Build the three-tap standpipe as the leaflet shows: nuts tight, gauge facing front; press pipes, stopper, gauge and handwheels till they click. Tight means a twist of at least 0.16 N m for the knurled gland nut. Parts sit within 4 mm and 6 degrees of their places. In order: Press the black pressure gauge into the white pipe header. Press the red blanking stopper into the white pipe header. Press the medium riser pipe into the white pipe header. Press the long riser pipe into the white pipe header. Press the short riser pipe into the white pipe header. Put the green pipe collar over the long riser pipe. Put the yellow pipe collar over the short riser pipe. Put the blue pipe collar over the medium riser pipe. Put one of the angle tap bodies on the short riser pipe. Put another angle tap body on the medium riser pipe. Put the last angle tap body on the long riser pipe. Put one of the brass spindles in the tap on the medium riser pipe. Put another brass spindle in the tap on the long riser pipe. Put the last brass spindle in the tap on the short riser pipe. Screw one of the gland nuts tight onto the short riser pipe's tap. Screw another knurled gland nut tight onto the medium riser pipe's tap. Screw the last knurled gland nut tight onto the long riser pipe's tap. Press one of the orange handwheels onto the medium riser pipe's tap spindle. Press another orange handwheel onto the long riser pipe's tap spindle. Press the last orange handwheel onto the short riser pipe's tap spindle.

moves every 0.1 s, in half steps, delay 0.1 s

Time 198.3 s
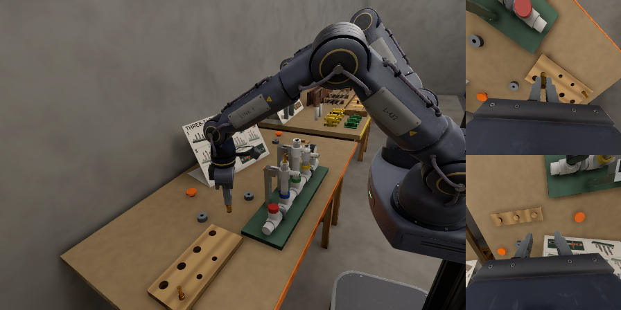C526 R559596543501600500440500420044e621503507 L489609406500600500495500400009e548510373

L565428567500502500500
L565428563
L568428562501502498500
L571432564501502498500
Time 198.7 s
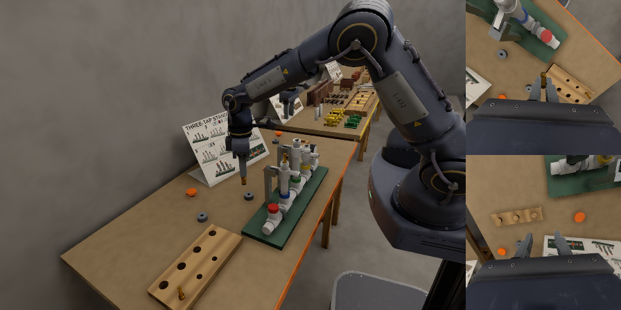C526 R559596543501600500440500420044e620503507 L502594420499600500495500400009e557501375

L575438566
L577442566500502500500
L579448566
L585452564
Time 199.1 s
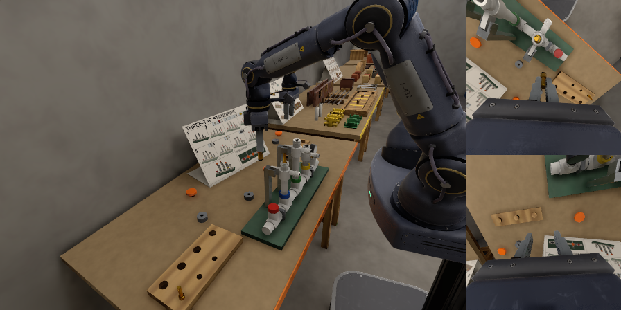C526 R559596543501600500440500420044e620503507 L516581433500600500494500400009e566496378

L586456560
L586460560
L587464563
L587482563500498500500
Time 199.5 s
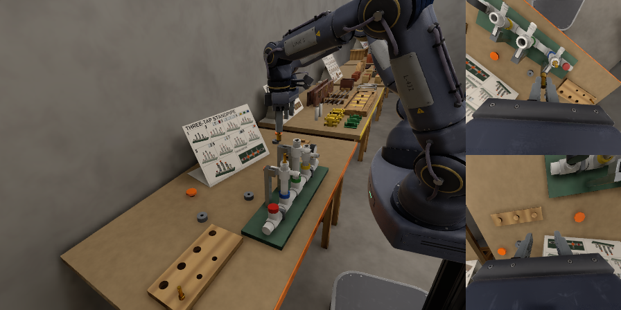C526 R559596543501600500440500420044e620503507 L534572446500600500493500400009e573492381

L585504559
L553530537
L522542515501500498500
L504532502
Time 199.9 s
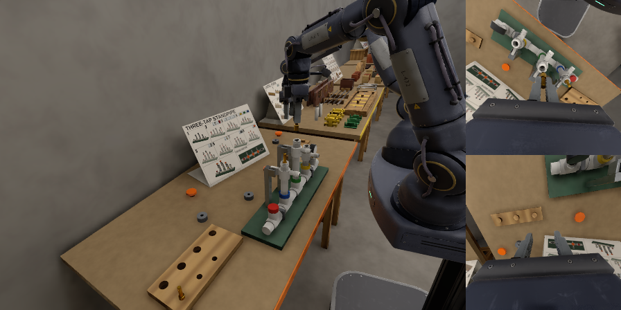C526 R559596543500600500440500420044e620503507 L549572458499600500494500400009e577492388

hold
L501498498
hold
hold
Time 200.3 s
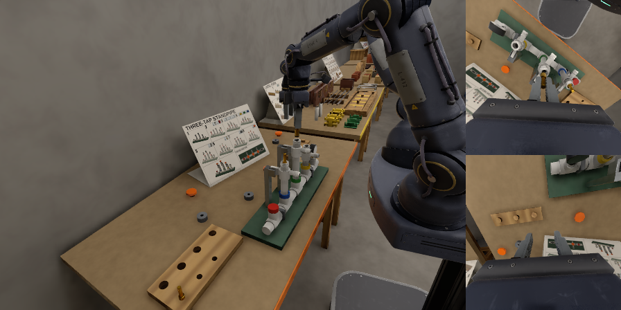C526 R559596543501600500440500420044e620503507 L550577459500600500494500400009e576493389

hold
L500500496
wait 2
L500498496
hold
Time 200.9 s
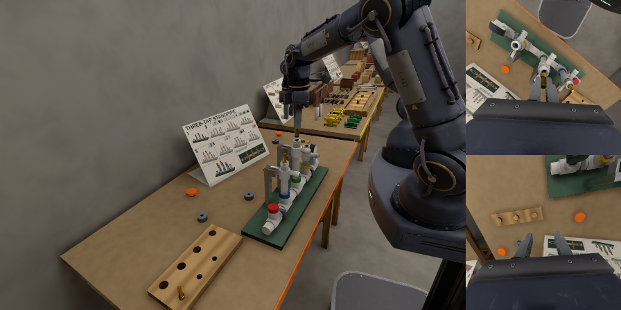C526 R559596543500600500440500420044e620503507 L550577459500600500494500400009e576493389

hold
L502500496
L502504496
L504506495
L503506495
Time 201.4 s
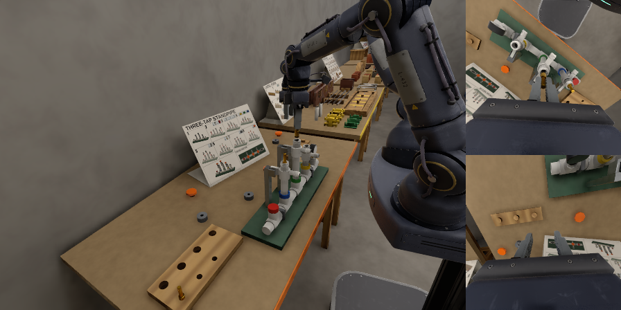C526 R559596543500600500440500420044e620503507 L550577458500600500494500400009e576493389

L503506495
L502510496501500498500
L502510496
L501510498
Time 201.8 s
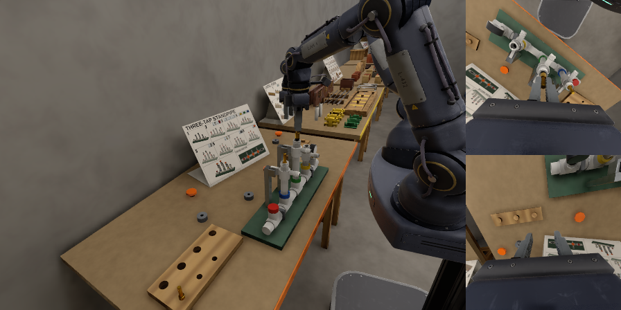C526 R559596543500600500440500420044e620503507 L550579458501600500494500400009e576493389

L501508498
L502510496
L502510496
L502510496
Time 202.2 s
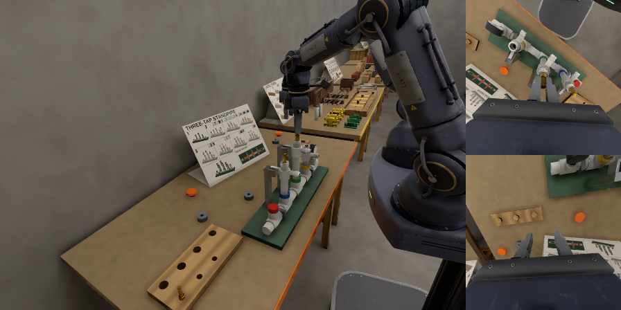C526 R559596543500600500440500420044e620503507 L550581458501600501494501400009e575493390

L502510496
L502510496
L501510498
L501508498
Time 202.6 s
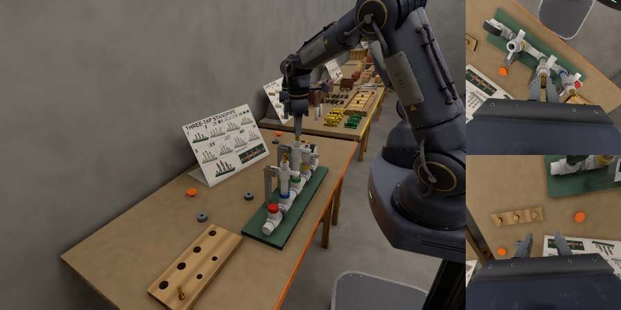C526 R559596543500600500440500420044e620503507 L550584458501600501494501400009e575494390

L501508498
L502508496
L502510496
L502510496
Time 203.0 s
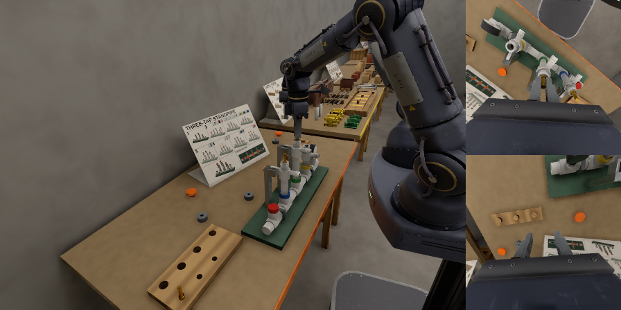C526 R559596543500600500440500420044e620503507 L550586458501600501494501400009e574494391

L502512496
L502516496
L501498498
L502498496
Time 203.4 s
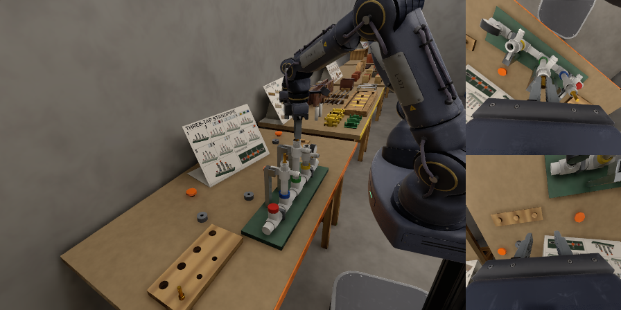C526 R559596543500600500440500420044e620503507 L550587458501600501494501400009e574494391

hold
hold
hold
hold
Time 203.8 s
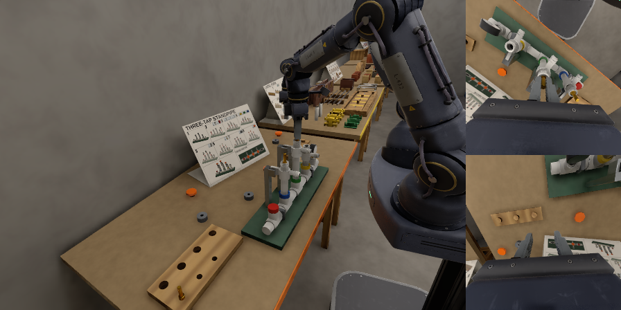C526 R559596543501600500440500420044e620503507 L550587458501600501494501400009e574494391

L502498496500500500517
hold
hold
hold
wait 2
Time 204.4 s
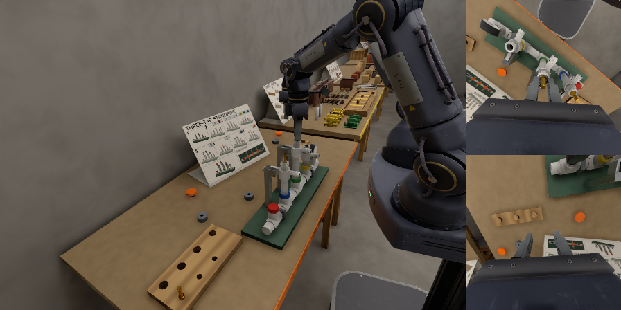C526 R559596543500600500440500420044e620503507 L550586458501600501494501400024e574494391

hold
hold
L502472496
L499446493500500500508
L487434467
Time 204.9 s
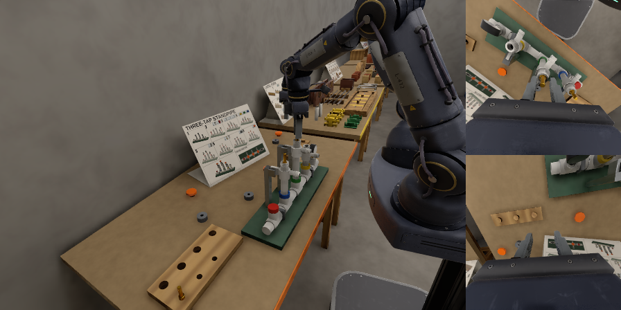C526 R559596543501600500440500420044e620503507 L550583458501600501494501400026e575494390

L474446434
L463468408500504500500
L462486397500508500500
L464498391
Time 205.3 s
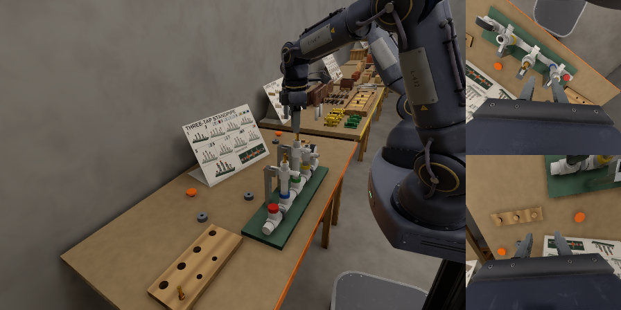C526 R559596543501600500440500420044e620503507 L544574444501600501492501400034e577490379

L465502389499500502500
L472504408
L477504433498498499500
L488502465
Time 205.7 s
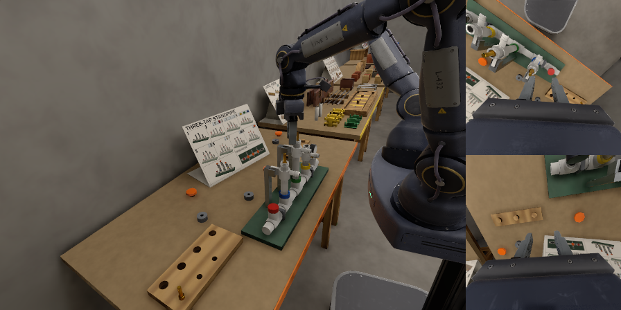C526 R559596542501600500440500420044e620503507 L537575424500600501491501400034e580488365

hold
hold
hold
L501498498
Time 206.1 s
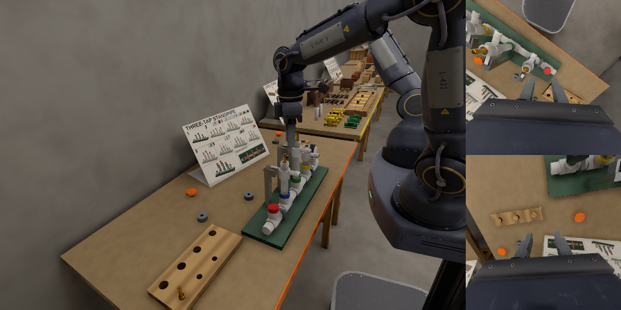C526 R559596543501600500440500420044e620503507 L536575422501600500492500400034e580488363

B501500499
B509499492
L501500498 B523497480
B538495468
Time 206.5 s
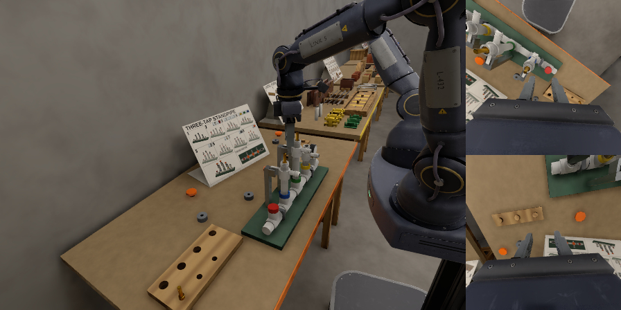C526 R560596544500600500439500421044e620503508 L535574424501600500490500400034e579488364

B549493459
B553492455
B547493459
B537495468
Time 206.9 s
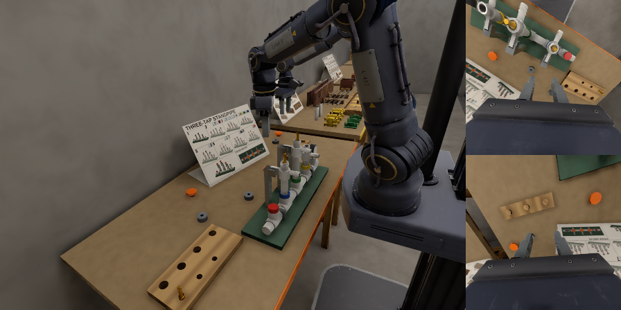C526 R558597565501600500430500428044e615503520 L519575448501600500479500402034e559488382

B522497480
hold
hold
hold
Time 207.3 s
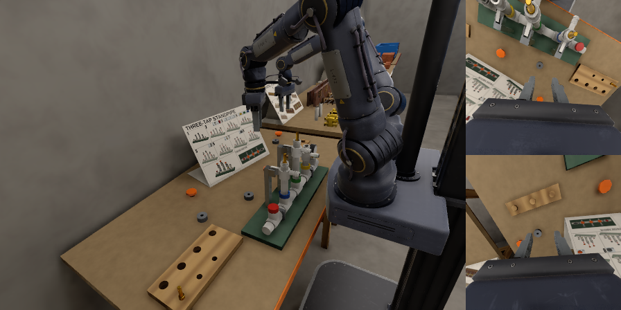C526 R560596572500600500427500432044e614503526 L516575457501600500474500403034e549488392

hold
hold
hold
hold
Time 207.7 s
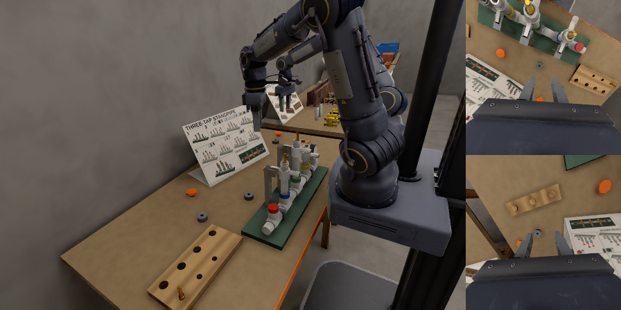C526 R560596572501600500427500432044e614503526 L515575457501600500474500403034e549488392

hold
hold
hold
L486498473
L470498447
